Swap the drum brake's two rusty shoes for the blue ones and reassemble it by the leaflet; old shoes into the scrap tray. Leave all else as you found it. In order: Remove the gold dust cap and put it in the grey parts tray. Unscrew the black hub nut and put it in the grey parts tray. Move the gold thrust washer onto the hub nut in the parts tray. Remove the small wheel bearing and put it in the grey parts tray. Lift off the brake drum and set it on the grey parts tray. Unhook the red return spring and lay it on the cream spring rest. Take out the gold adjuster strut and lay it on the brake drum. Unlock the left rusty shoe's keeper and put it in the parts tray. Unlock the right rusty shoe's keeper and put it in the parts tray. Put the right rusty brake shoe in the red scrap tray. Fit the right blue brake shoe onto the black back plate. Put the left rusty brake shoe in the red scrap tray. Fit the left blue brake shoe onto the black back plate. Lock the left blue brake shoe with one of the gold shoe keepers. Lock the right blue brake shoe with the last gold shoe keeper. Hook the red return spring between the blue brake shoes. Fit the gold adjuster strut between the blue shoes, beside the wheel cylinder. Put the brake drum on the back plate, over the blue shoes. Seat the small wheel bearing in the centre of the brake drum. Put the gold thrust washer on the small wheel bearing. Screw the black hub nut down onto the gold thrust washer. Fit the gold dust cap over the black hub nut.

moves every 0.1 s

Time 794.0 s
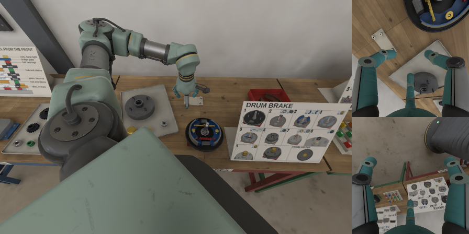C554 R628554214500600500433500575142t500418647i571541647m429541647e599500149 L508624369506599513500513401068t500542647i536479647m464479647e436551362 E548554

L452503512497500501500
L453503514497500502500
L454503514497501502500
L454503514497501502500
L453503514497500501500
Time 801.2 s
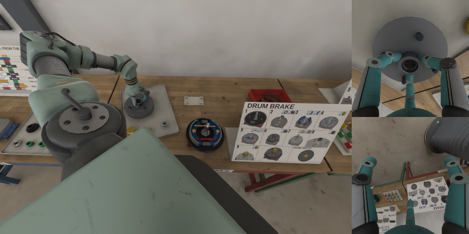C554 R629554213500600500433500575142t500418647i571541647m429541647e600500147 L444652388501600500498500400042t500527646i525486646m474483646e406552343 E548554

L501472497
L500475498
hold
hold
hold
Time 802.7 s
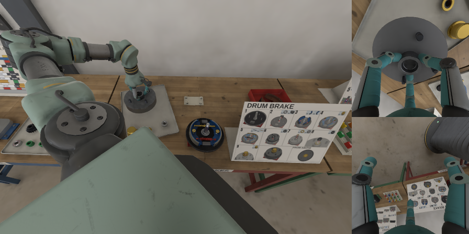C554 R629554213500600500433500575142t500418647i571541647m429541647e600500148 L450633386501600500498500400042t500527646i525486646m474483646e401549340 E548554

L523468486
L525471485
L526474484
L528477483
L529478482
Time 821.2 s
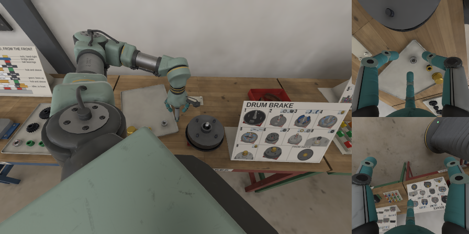C554 R628554214500600500433500575142t500418647i571541647m429541647e599499149 L498633354500600500497500400056t500536646i531482646m469481646e429557360 E548554

L466525512
L469529511500499500500
L472532510
L474534510
L480537507
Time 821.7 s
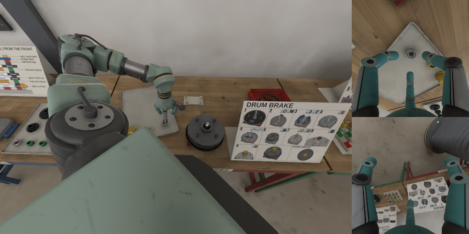C554 R628554214500600500433500575142t500418647i571541647m429541647e599499149 L485646360500600500498500400056t500536646i531482646m469481646e421558355 E548554

L485538505
L492534502
L496525501
L499514499
hold
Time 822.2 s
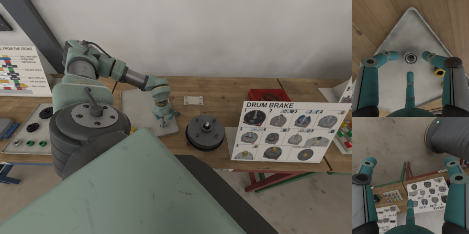C554 R628554214500600500433500575142t500418647i571541647m429541647e599499149 L481659361500600500498500400056t500536646i531482646m469481646e422562355 E548554

hold
hold
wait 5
L500500499t500496500i497502500m503503500
L501502498
L502504497t500496500i497502500m503503500
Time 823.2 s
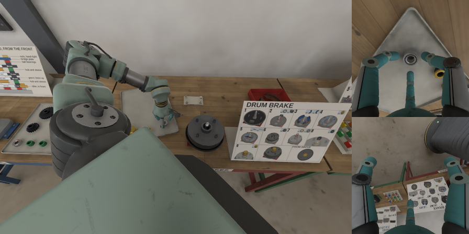C554 R628554214500600500433500575142t500418647i571541647m429541647e599499149 L481660361500600500498500400051t500533646i529483646m471483646e422563355 E548554

L502504497i497502500m503502500
L501504498t500488496i485508495m515508494
L500504499t500499500i499501500m502501500
L499503500t500502501m497498501
Li507496503m492495503
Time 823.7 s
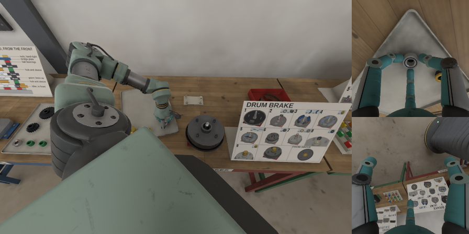C554 R628554214500600500433500575142t500418647i571541647m429541647e599499149 L481663361500600500498500400039t500529646i524487645m477487645e423564356 E548554

L499500499m496497502
Li501499501m499499501
hold
hold
Lt500495500i495503500m505503500
hold
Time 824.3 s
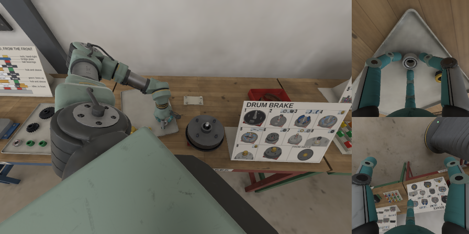C554 R628554214500600500433500575142t500418647i571541647m429541647e599499149 L481663361500600500498500400041t500528646i525486647m475485647e423564356 E548554

Lt500495500i495503500m505503500
Lt500495500i495503499m505503499
Lt500495500i495503500m505503500
Lt500500501i498501500m505503500
Lt500498499i497502499m503502499
Lt500495498i494504497m506504497
Lt500496498i495503497m504502497
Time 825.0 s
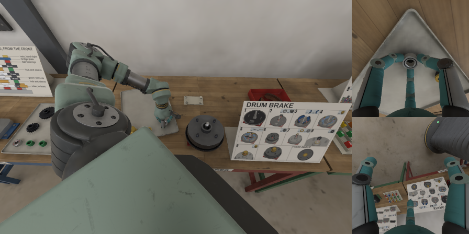C554 R628554214500600500433500575142t500418647i571541647m429541647e599499149 L481663361500600500498500400031t500524647i521488647m480488647e423564356 E548554

hold
Li496502498
hold
hold
Lt500495498i494503498m505503498
Lt500492497i490506496m510506496
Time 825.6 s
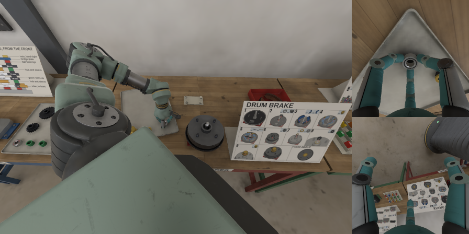C554 R628554214500600500433500575142t500418647i571541647m429541647e599499149 L481663361500600500498500400031t500524647i521488646m480488646e423564356 E548554

Lt500488495i486509493m514509493
hold
hold
L499494499m513508494
L500489499
L500485499
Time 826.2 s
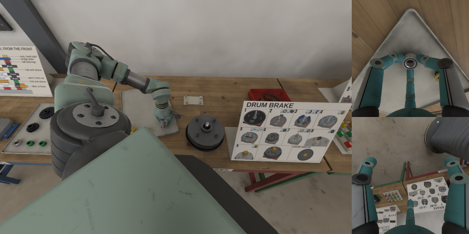C554 R628554214500600500433500575142t500418647i571541647m429541647e599499149 L481662361500600500498500400029t500523646i520489646m481489646e423564355 E548554

L500485499
L500489499
hold
hold
hold
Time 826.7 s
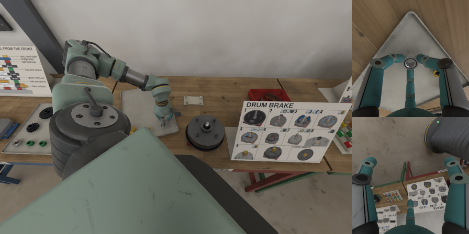C554 R628554214500600500433500575142t500418647i571541647m429541647e599499149 L482658361500600500498500400029t500523646i520489646m481489646e422562355 E548554

L501491499
L502483499
L504474497
L506468495
L510465493
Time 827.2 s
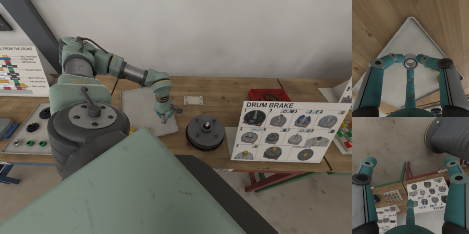C554 R628554214500600500433500575142t500418647i571541647m429541647e599499149 L483651360500600500498500400029t500523646i520489646m481489646e420560355 E548554

L514464493
L519467491
L523471490
L526473488
L527475488
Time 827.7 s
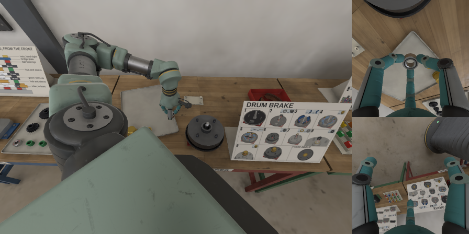C554 R628554214500600500433500575142t500418647i571541647m429541647e599499149 L493636356500600500498500400029t500523646i520489646m481489646e424558357 E548554

L528475487
L529476487
L529476486e530497512
L529476487e532495512
L530479487500501500500
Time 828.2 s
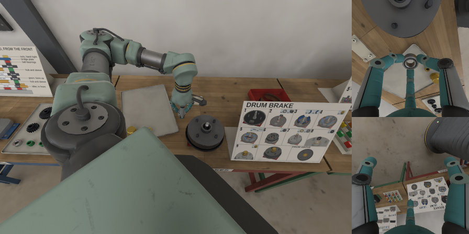C554 R628554214500600500433500575142t500418647i571541647m429541647e599499149 L506626350500600500498500400029t500523646i520489646m481489646e436557362 E548554

L532484486
L534490485
L535494485
L535497485
L535499484500500499500
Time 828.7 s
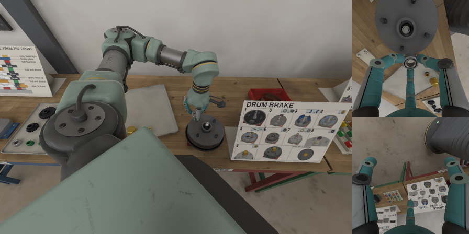C554 R628553214500600500433500575142t500418647i571541647m429541647e599499149 L521622344499600500497500400029t500523646i520489646m481489646e453557366 E548554

L534501484
L532504484
L526506488
L518508491
hold
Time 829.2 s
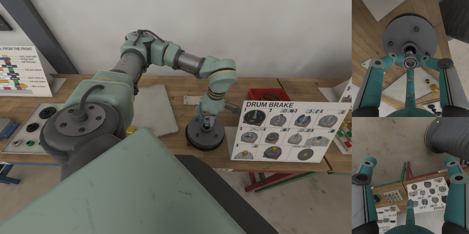C554 R628553213500600500433500575142t500418647i571541647m429541647e598499149 L533625339500600500497500400029t500523646i520489646m481489646e468560366 E548554

hold
hold
Li487509494
L499499500
hold
hold
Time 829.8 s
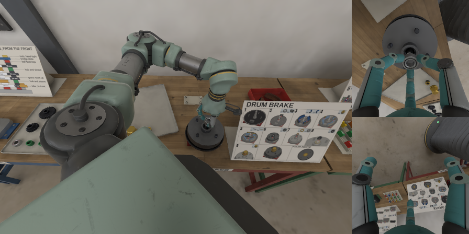C554 R628553213500600500433500575142t500418647i571541647m429541647e599499149 L533625339500600500497500400029t500523646i520489646m481489646e469561366 E548554

hold
hold
L499500500
L499502501
L499503501
L499504500
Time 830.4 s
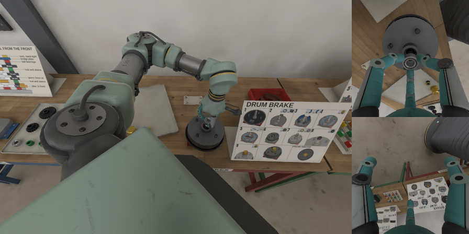C554 R628553213500600500433500575142t500418647i571541647m429541647e599499149 L534626339500600500497500400029t500523646i520489646m481489646e469561366 E548554

L500504500
L499505499
L499505499
L499504499
L499502500
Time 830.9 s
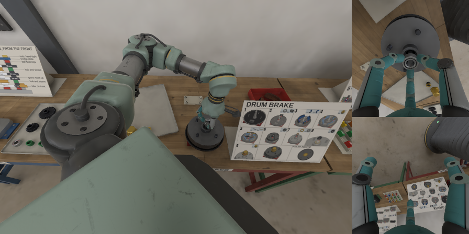C554 R628553213500600500433500575142t500418647i571541647m429541647e599499149 L534629339500600500497500400029t500523646i520489646m481489646e469563366 E548554

L499501500
Lt500488495i487509494m512509494
hold
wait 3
L498499500
L498500500
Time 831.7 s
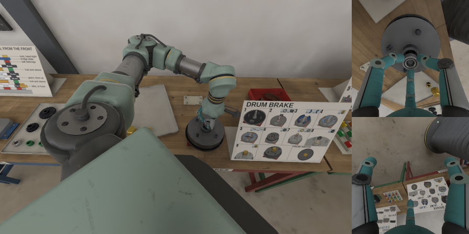C554 R628553213500600500433500575142t500418647i571541647m429541647e599499149 L534629339500600500497500400029t500523646i520489646m481489646e469563366 E548554

L498502500
L499503500
L499503499
L499503499
L499503500
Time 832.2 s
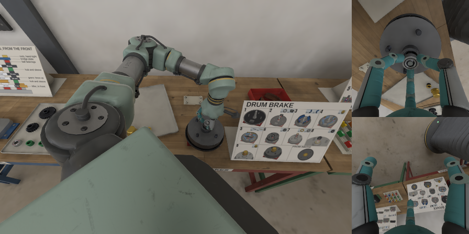C554 R628553213500600500433500575142t500418647i571541647m429541647e599499149 L534631339500600500497500400029t500523646i520489646m481489646e469564366 E548554

L499503500
L499503499
L499503499
L499503499
L499503500
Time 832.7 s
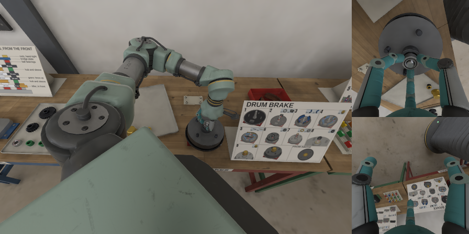C554 R628553213500600500433500575142t500418647i571541647m429541647e599499149 L534633339500600500497500400029t500523646i520489646m481489646e469565365 E548554

L499503500
L499503500
L499503500
L499503500
L499503500
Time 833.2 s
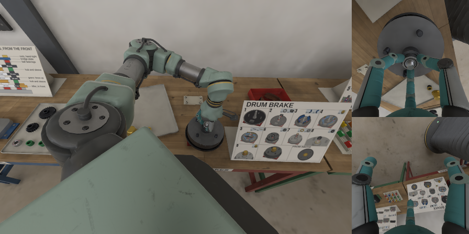C554 R628553214500600500433500575142t500418647i571541647m429541647e599499149 L534635339500600500497500400029t500523646i520489646m481489646e469566365 E548554

L499503500t500487494i487510493m513508494
L499499500t500485493i484511491m516510492
Lt500484493
hold
hold
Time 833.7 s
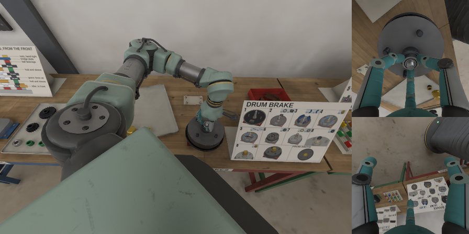C554 R628553214500600500433500575142t500418647i571541647m429541647e599499149 L534635339500600500497500400029t500523646i519489646m481489646e469566365 E548554

hold
hold
Lt500490496i490508495m511507495
Lt500498499i497502499m503502499
Lt500501500i501500500m499500500
Lt500502500i502499500m498499500
Lt500503500i503498500m497498500
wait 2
Li501499500m498499500
Li501499500m499499500
Lt500501500m499499500
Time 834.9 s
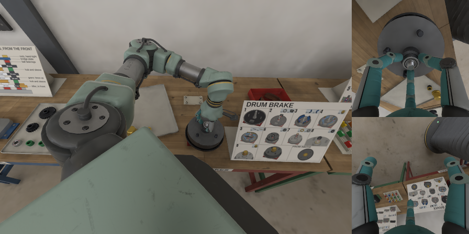C554 R628553213500600500433500575142t500418647i571541647m429541647e599499149 L534635339500600500497500400040t500528646i524486646m476486646e469566365 E548554

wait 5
L498499500
hold
hold
hold
L499495499
L499491498
L499487498
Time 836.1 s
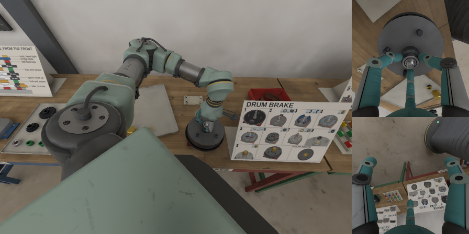C554 R628553213500600500433500575142t500418647i571541647m429541647e599499149 L533634339500600500497500400040t500528646i524486646m476486646e469565365 E548554

L499487498
hold
L499495499
hold
hold
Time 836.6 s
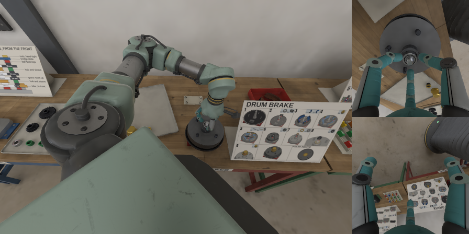C554 R628553214500600500433500575142t500418647i571541647m429541647e599499149 L533631339500600500497500400040t500528646i524486646m476486646e469564366 E548554

hold
Lt500496500i497501500m503501500
Lt500489500i490505500m510505500
Lt500489500
Lt500499499i498501499m502501499
Lt500493497i492505496m509505496
